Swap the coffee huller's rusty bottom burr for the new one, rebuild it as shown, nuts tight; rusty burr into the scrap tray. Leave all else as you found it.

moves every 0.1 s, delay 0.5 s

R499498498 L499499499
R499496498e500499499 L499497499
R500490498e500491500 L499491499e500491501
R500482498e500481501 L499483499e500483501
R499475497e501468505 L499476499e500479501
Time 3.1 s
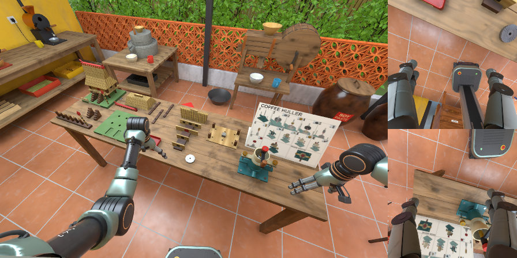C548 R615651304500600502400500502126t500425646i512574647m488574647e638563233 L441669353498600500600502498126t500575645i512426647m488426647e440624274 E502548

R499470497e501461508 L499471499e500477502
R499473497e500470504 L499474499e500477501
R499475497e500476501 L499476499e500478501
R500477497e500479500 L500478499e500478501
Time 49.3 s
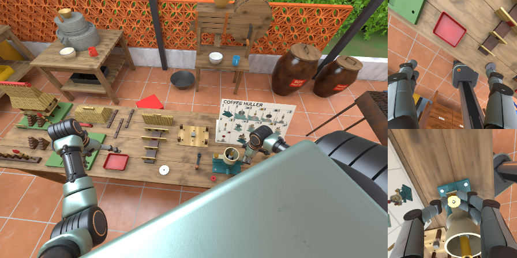C558 R569697329498600500469500405016t500484644i512516645m488518646e606608264 L390666314499600499590502544126t500575645i512426647m488426647e426620244 E474557

R500498499500481500500
R500498499500482500500
R501499499501486500500
R501499499501490500500
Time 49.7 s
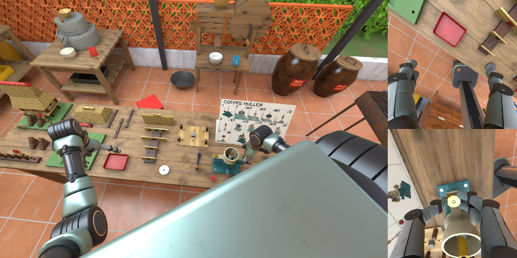C558 R568697330498600500479500402016t500484644i512516646m488518646e606608264 L390666314499600499590502544126t500575645i512426647m488426647e426620244 E474557

R501498499500494500500t500511495i500492497m500488496
Rt500513495i500491497m500487496
Rt500515494i500489496m500486495
Rt500515493m500485495
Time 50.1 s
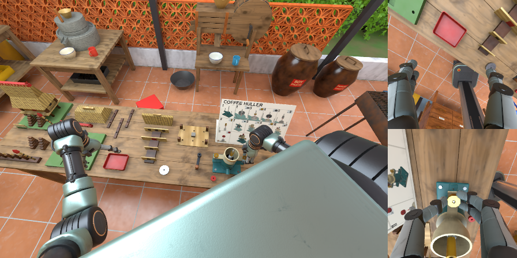C558 R568697329498600499505499400016t500484644i512516646m488518646e606608264 L390666314499600499590502544126t500575645i512426647m488426647e426620244 E474557

Rt500512495i500492497m500488496
Rt500504499i500497499m500496499
Rt500499500i500501500m500501500
Rt500498500i500502500m500502500
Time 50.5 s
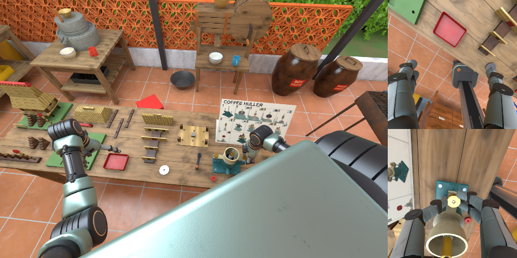C558 R568697329497600499512500401016t500484644i512515645m488518646e606608264 L390666314499600499590502544126t500575645i512426647m488426647e426620244 E474557

Rt500497500i500503500m500503500
Rt500497500i500504500m500503500
Ri500503500
Rt500497500i500503500m500501500
Rt500497501i500503501
hold
R500499499500501500500t500498501
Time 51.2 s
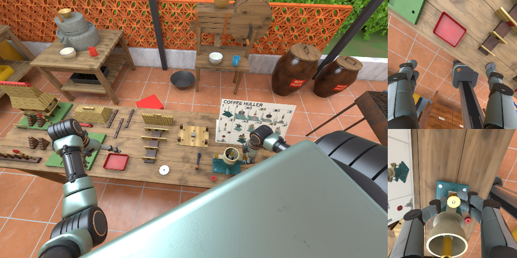C558 R568696329498600499512500401020t500482645i512517646m488521647e606608264 L390666314499600499590502544126t500575645i512426647m488426647e426620244 E474557

R499499498500505500500i500501500
R499499497500509500500t500499500
R499499497500512500500
R498499498500514500500
R493499506500509500500
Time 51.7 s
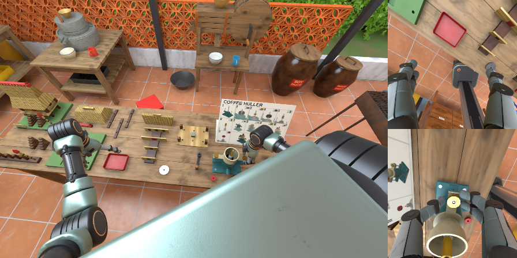C558 R568696329498600499512500401028t500478646i512522646m488523647e606608264 L390666314499600499590502544126t500575645i512426647m488426647e426620244 E474557

R492499513
R506499508
R522499500501500500500
R527500491i500493499
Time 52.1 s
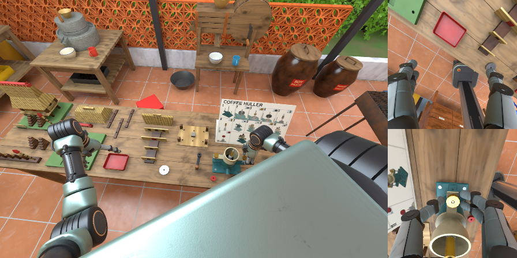C558 R568696329498600499500499400029t500476646i512522646m488523647e606608264 L390666314499600499590502544126t500575645i512426647m488426647e426620244 E474557

R521500484m500494499
R505499481i500499500m500495499
R489499481m500498500
R474499489
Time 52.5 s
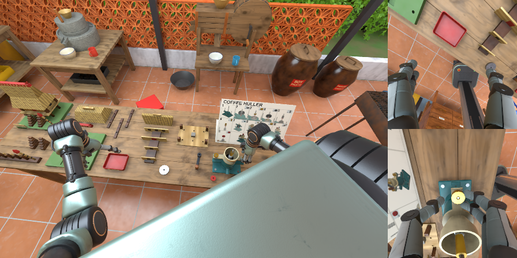C558 R567696332497600499492499400033t500476646i512529647m488523647e604610266 L390666314499600499590502544126t500575645i512426647m488426647e426620245 E474557

R467499498
R466499510
R475499516t500510498m500501500
R495498520
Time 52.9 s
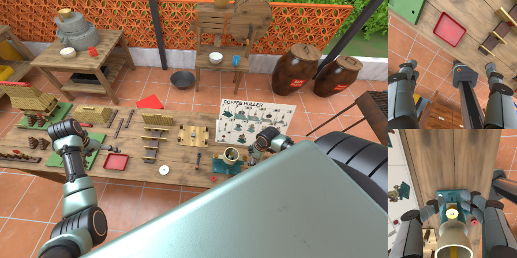C558 R574697327498600500492500400030t500476646i512522647m488523647e611602264 L390666314498600499590502544126t500575645i512426647m488426647e426620244 E474557

R513499517t500502499
R526499509t500499500
R534500500t500499500
R531500491i500489498
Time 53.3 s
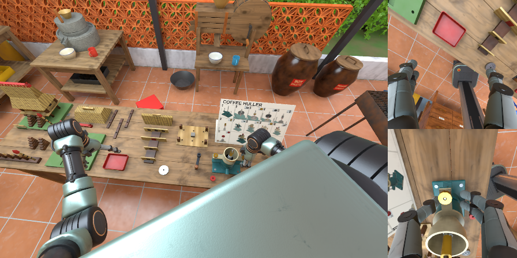C558 R563697326497600500491500400034t500471647i512522647m488522647e602611261 L390665314498600499590502544126t500575645i512426647m488426647e425620244 E474557

R523499484i500492498m500494498
R504499481i500498499m500492498
R487498481m500497499
R473498488m500499500
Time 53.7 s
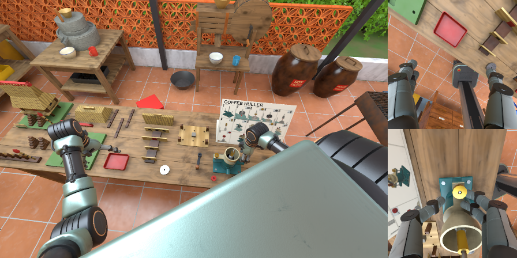C558 R567697333498600499491499400034t500477645i512532648m488523647e604611266 L391666314499600499590501544126t500575645i512426647m488426647e427620245 E474557

R467498498i500501501
R468498509
R480499514t500509499
R497498518t500504499
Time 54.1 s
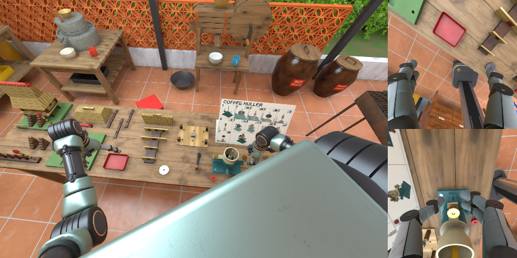C558 R574697327497600500492500400029t500476645i512521646m488523646e611603264 L390666314498600499590502544126t500575645i512426647m488426647e425620244 E474557

R513498516t500501500
R527497508
R535498499i500496499
R531498490i500490498
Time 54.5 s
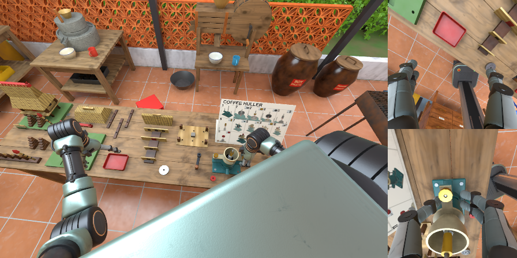C558 R563697327497600500492500400033t500473646i512523647m488523646e602611261 L390666314498600499590502544126t500575645i512426647m488426647e426620244 E474557

R523499484
R503499482i500498499m500494499
R486499482i500501500m500498500
R473499489i500501500
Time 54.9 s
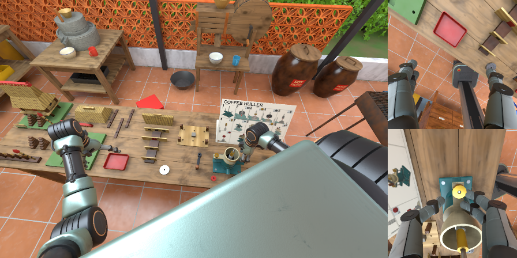C558 R567696333497600499492499400034t500477645i512532648m488523646e604610266 L391666314499600499590502544126t500575645i512426647m488426647e427620245 E474557

R468499498
R467499508m500501500
R478499514t500509498
R497498518t500504499
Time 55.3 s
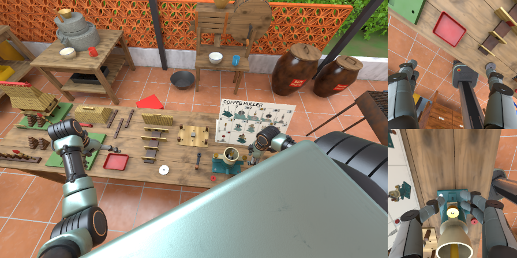C558 R574696327497600500492500400029t500476646i512522646m488523646e612601265 L390665314498600499590502544126t500575645i512426647m488426647e425620244 E474557

R513498517t500501500
R526500509
R534501500
R530500491i500489498
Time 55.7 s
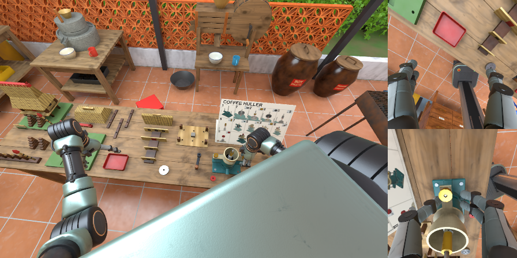C558 R563696326498600500492500400033t500473646i512523646m488522646e603611261 L390666314498600499590502544126t500575645i512426647m488426647e425620244 E474557

R521499484i500493499m500493499
R502499480i500498500m500492499
R487499480m500497500
R475498488
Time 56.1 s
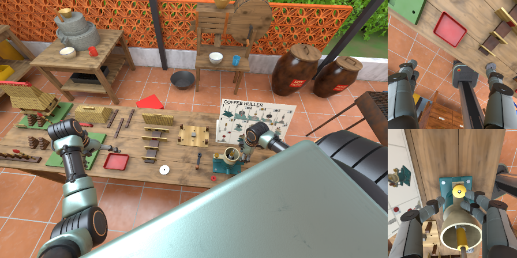C558 R567696333497600499491499400034t500476646i512532648m488523646e604610266 L391666314499600499590502544126t500575645i512426647m488426647e427620245 E474557

R469498498m500501500
R467498508
R477499514t500510498
R496499519t500505499
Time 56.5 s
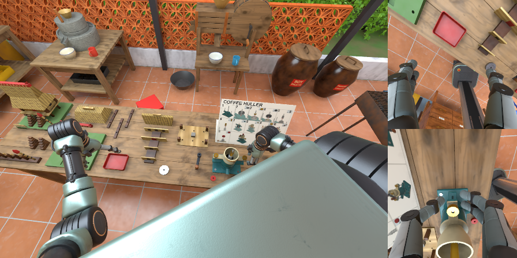C558 R573696327497600500492500400029t500476646i512522646m488523647e611602264 L390666314498600499590502544126t500575645i512426647m488426647e425620244 E474557

R514500518t500501499
R527500509t500499500
R535500500
R531500491i500489498
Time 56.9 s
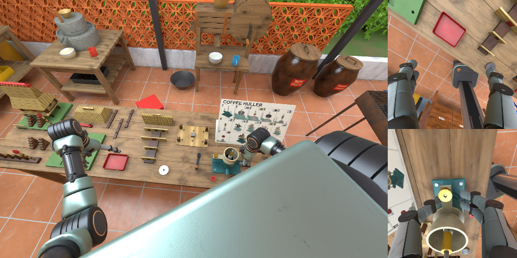C558 R563696326497600500492500400033t500473646i512522647m488523647e603611261 L390666314498600499590502544126t500575645i512426647m488426647e425620244 E474557

R525501485m500494499
R511501489i500498500m500492499
Rm500497500
R499498498i500501500m500499500
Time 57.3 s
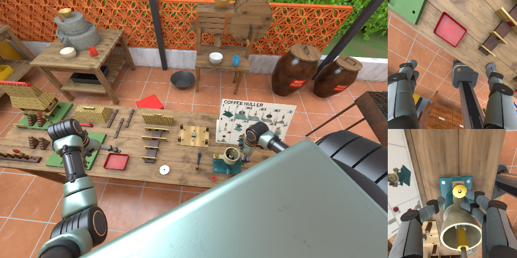C558 R567696333497600499491499400034t500477645i512532648m488523647e604611266 L391666314499600499590502544126t500575645i512426647m488426647e427620245 E474557

Rm500501500
R498499497
R493500490
R485500485
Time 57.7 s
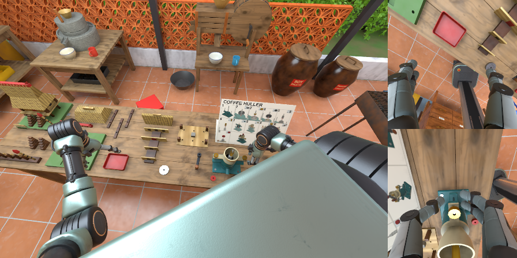C558 R575696329497600500492500400030t500476645i512522646m488523647e611602266 L390666314498600499590502544126t500575645i512426647m488426647e425620244 E474557

R474498490
R468497499
R466496509
R477497513t500509498
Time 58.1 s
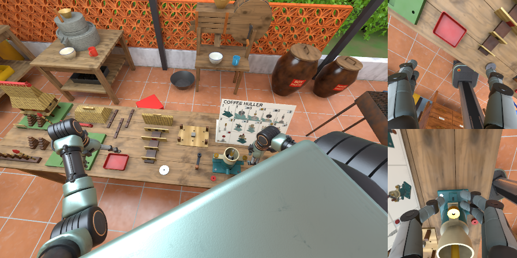C558 R575696328498600500492500400030t500476645i512523647m488523647e612602266 L390666314499600499590502544126t500575645i512426647m488426647e426620244 E474557

R496498516t500504499
R514499514t500501500
R527499508
R533501500
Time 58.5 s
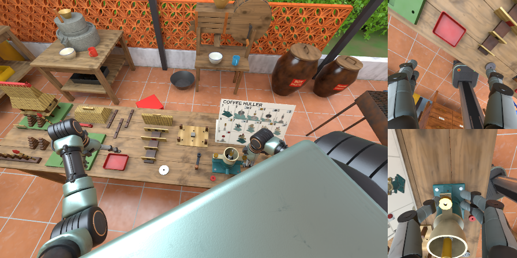C558 R566696326498600500492500400037t500469647i512523647m488523647e605608261 L390665314498600499590502544126t500575645i512426647m488426647e425620244 E474557

R530501492i500492499
R521500484i500494499m500495499
R503499480i500498500m500493499
R487498480m500498500
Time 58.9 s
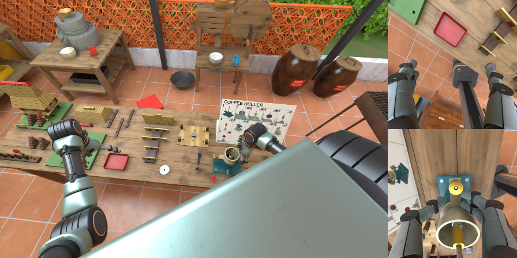C558 R564696332498600500492499400031t500476645i512525647m488523647e603612265 L391666314499600499590502544126t500575645i512426647m488426647e427620245 E474557

R475498488
R469499498
R467499509
R478499514t500511498
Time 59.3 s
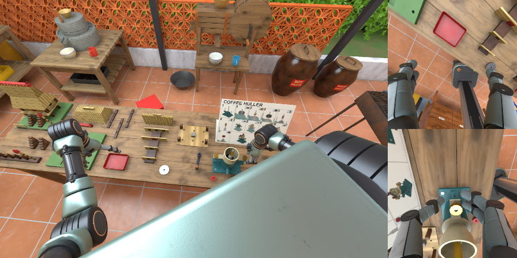C558 R574696329498600500492500400031t500476646i512523647m488525647e611603266 L390666314499600499590502544126t500575645i512426647m488426647e426620245 E474557

R497498518
R513499517t500501500
R526499509t500499500
R533499500i500497499
